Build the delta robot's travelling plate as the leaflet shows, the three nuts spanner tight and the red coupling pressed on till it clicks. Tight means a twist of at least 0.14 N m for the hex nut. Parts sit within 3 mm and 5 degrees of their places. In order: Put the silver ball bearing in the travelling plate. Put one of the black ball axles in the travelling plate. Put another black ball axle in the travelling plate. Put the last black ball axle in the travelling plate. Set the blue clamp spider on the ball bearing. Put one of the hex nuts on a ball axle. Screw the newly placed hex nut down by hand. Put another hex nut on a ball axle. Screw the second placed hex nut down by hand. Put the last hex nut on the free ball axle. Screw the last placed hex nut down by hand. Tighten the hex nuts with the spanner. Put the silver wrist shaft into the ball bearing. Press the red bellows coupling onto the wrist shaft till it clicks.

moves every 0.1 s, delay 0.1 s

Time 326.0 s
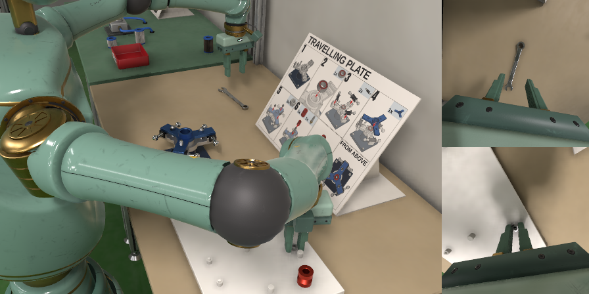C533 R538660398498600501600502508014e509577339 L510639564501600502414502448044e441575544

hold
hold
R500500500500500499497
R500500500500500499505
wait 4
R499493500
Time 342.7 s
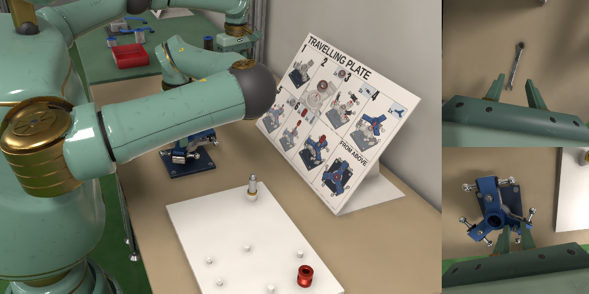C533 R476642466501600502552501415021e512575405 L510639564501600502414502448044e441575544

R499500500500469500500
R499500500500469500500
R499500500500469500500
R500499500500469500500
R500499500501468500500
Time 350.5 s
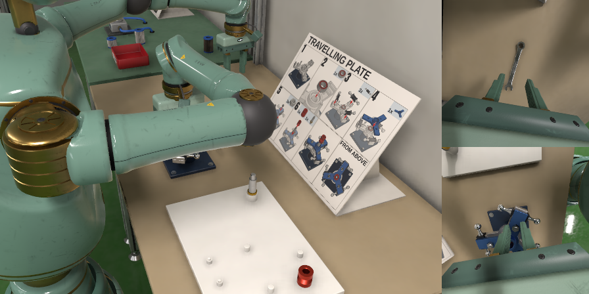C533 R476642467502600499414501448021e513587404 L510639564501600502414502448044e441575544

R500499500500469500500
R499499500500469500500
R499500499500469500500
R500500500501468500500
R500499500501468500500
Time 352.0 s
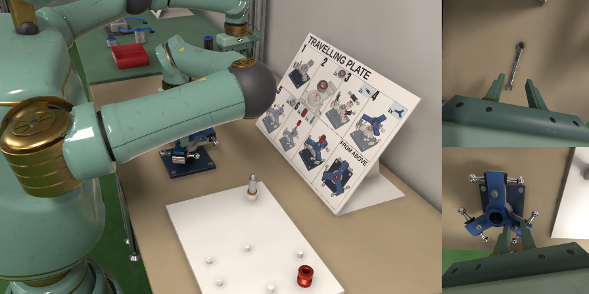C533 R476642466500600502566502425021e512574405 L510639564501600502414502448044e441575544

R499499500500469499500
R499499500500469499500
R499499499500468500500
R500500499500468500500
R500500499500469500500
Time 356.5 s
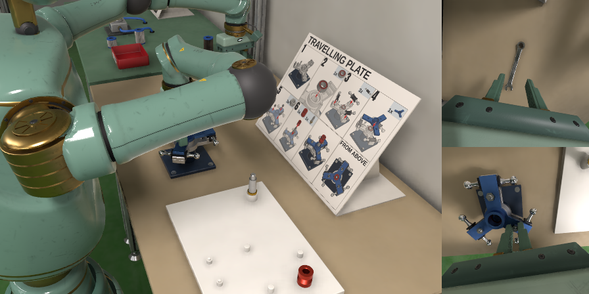C533 R476642466500600502544502410012e512575404 L510639564501600502414502448044e441575544

R499499500500540500500
R499499500500540500500
R499499499500541500500
R500499499500541500500
R500499499500540500500
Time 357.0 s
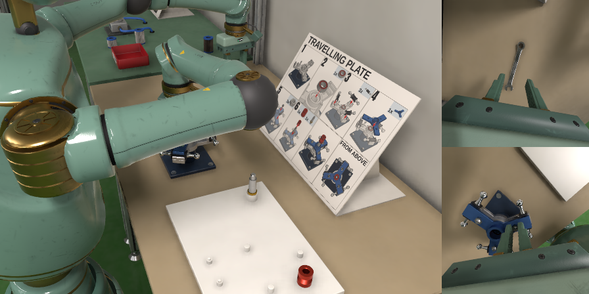C533 R476642467502600501464502407012e513581404 L510639564501600502414502448044e441575544

R500499499500540500500
R499500499500540500500
R499500499500540500500
R499500499500541500500
R499500499500540501500
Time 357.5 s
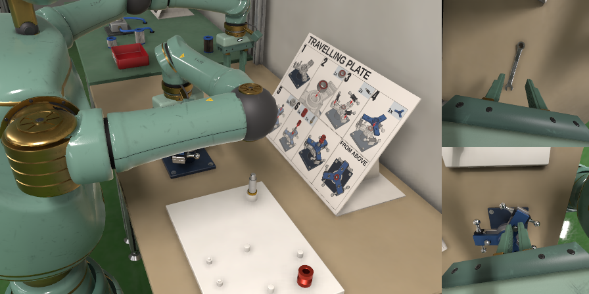C533 R476642467502600500414502449012e513586404 L510639564501600502414502448044e441575544

R499499499500533501500
R500499499500518500500
hold
hold
R500499499500500500515
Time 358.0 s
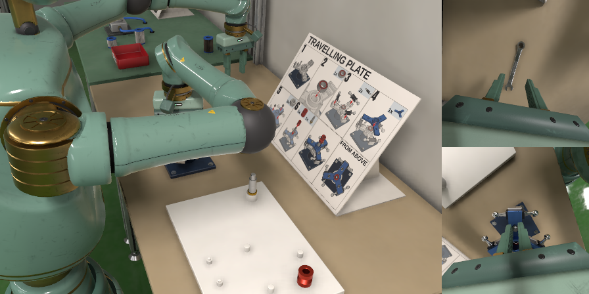C533 R476642467502600499400502493012e513592404 L510639564501600502414502448044e441575544

R500499499500500500509
hold
hold
hold
hold
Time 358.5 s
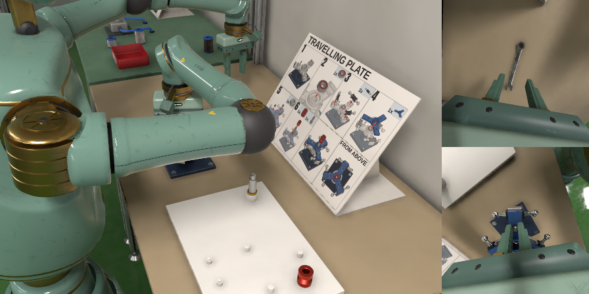C533 R476642467502600499400502493021e513592404 L510639564501600502414502448044e441575544

R499500500
hold
hold
hold
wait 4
R500499499500494500500
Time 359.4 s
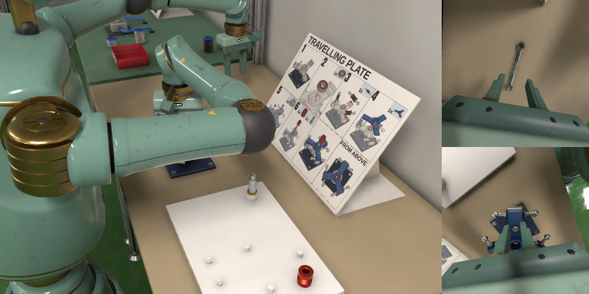C533 R476642467502600499400502493021e513592404 L510639564501600502414502448044e441575544

R499499500500482500500
R499500500500472500500
R499500500500469500500
R500499500500469500500
R500499499500468500500
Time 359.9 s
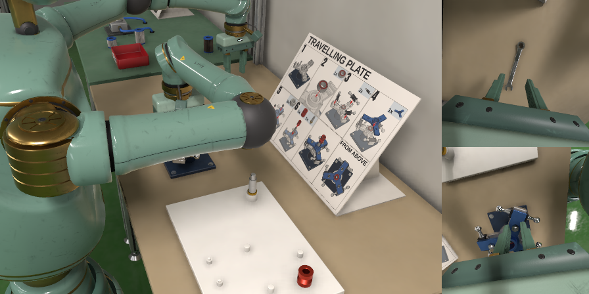C533 R476642467502600500414502449021e513588404 L510639564501600502414502448044e441575544

R500500499500468500500
R500499500501469500500
R500499500500469500500
R499499500500469499500
R499500500500469500500
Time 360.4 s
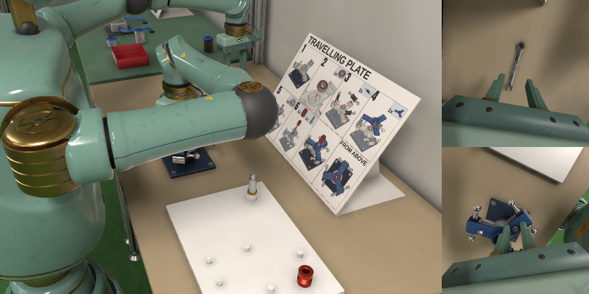C533 R476642467502600501451502413021e513584404 L510639564501600502414502448044e441575544

R499500500500469500500
R500499500501468500500
R499499499500468500500
R500499499500469500500
R499500500500469500500
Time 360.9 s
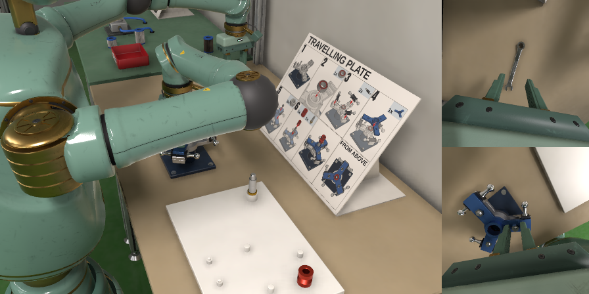C533 R476642466501600502513502401021e513579404 L510639564501600502414502448044e441575544

R500500500500469500500
R499499499500468500500
R499499499500468500500
R499499500500469500500
R500500500501469500500
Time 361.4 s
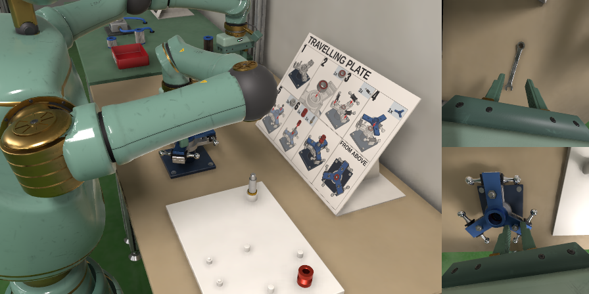C533 R476642466500600502561502421021e512576404 L510639564501600502414502448044e441575544

R500500500501469500500
R500499500500469500500
R500499500500468500500
R499499500500469500500
R499499500500469500500
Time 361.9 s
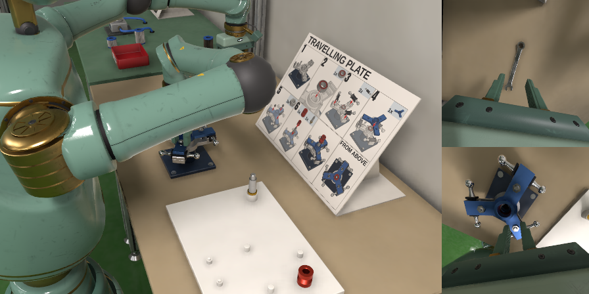C533 R476642466498600502594502467021e512572405 L510639564501600502414502448044e441575544

R499500500500469500500
R500500499500474500500
R500499499500487500500
hold
hold
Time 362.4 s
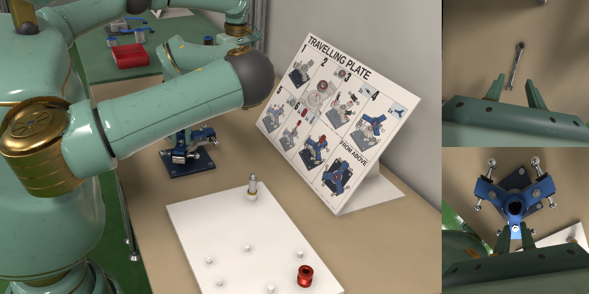C533 R477642466498600501600502507021e511570405 L510639564501600502414502448044e441575544

R500500500500500500500
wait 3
R499499499501500500495
hold
R500499500500500500495
R500500500
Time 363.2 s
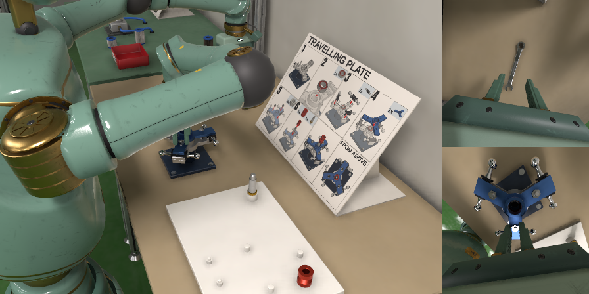C533 R477642466498600502600502507016e511570404 L510639564501600502414502448044e441575544

R500500500500500499496
hold
R500500500500500500500
hold
hold
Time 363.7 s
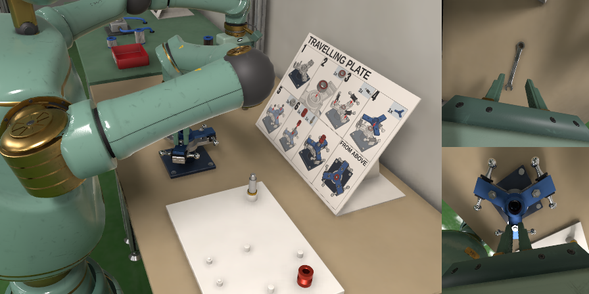C533 R477642466498600501600502508012e511570405 L510639564501600502414502448044e441575544

hold
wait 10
R499500500500508500500
R499500500500523500500
R499500500500535500500
R499499500500540500500
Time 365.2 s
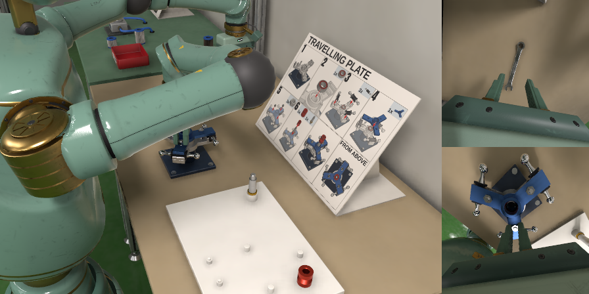C533 R476642466498600502599502486012e511570405 L510639564501600502414502448044e441575544

R499499499500541500500
R499499499500541500500
R499499500500540500500
R499499500500540500500
R499499500500540500500
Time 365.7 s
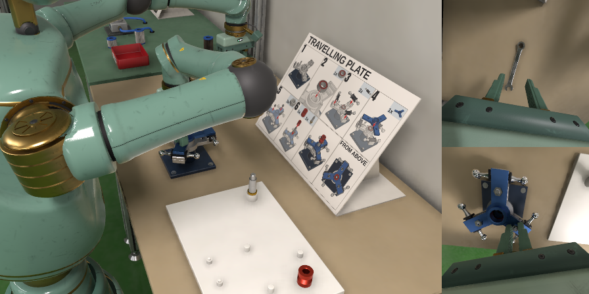C533 R476642466500600502563502422012e512574404 L510639564501600502414502448044e441575544

R499499500500541500500
R500499500500541500500
R500499500500541500500
R500499500500540500500
R500499500501540500500
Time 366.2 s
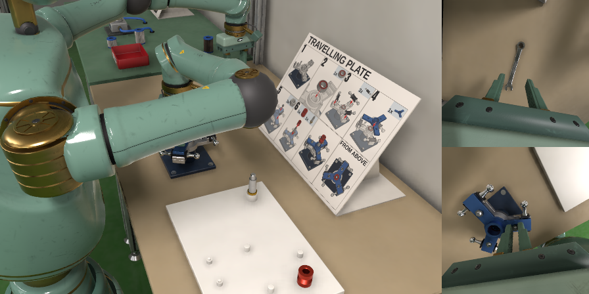C533 R476642467501600501493502400012e513579404 L510639564501600502414502448044e441575544

R500499500501541500500
R500499500500541500500
R500499500500540500500
R500499500500540500500
R499499499500541500500
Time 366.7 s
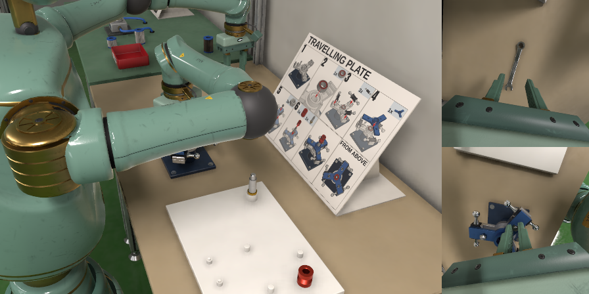C533 R476642467502600500427502432012e513584404 L510639564501600502414502448044e441575544

R499499499500541500500
R499500499500540501500
R500499499500532501500
R500499499500517500500
hold
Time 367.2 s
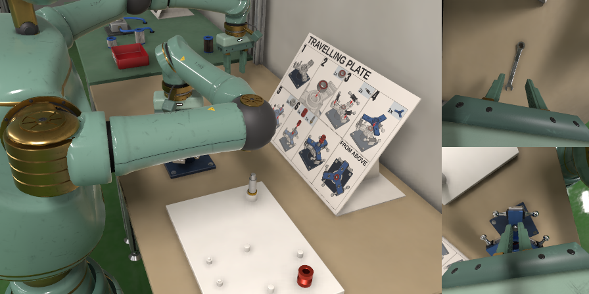C533 R476642467502600499400502491012e513590404 L510639564501600502414502448044e441575544

hold
hold
R500499499500500500515
R500499499500500500509
hold
R499500500
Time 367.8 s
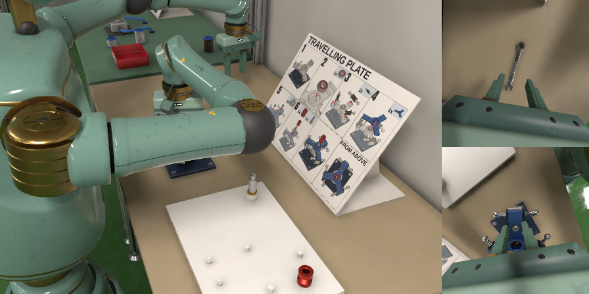C533 R477642467502600499400502493025e513592404 L510639564501600502414502448044e441575544

hold
hold
hold
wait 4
R499499499500494500500
R499499499500482500500
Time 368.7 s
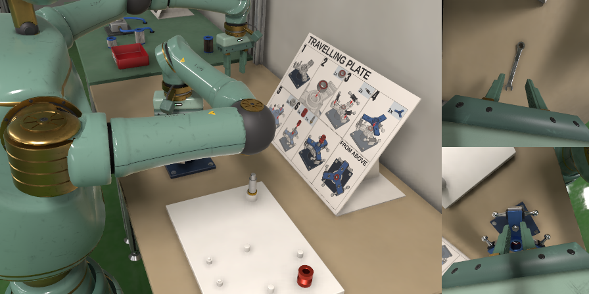C533 R476642467502600499400502492021e513592404 L510639564501600502414502448044e441575544

R500500500500472500500
R500500500500469500500
R500500500500469500500
R499499499500469500500
R499499499500469500500
